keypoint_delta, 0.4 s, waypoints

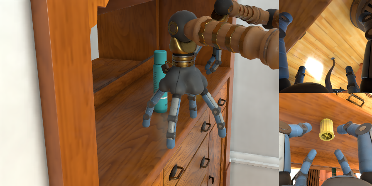R 265 462 1809, -34 94 0, -67 -24 -70, 92, tips 0 -59 179, 52 0 179, 0 52 179, -52 0 179. L 112 447 1064, 0 100 0, 38 0 93, 195, tips 0 110 179, 110 0 179, 0 -110 179, -110 0 179. Camera 563, -1 31 95, 100 2 0

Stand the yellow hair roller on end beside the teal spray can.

R500500500494497492508502507t500507499i498500500m500498500r502500500 L500499500500502500500500500
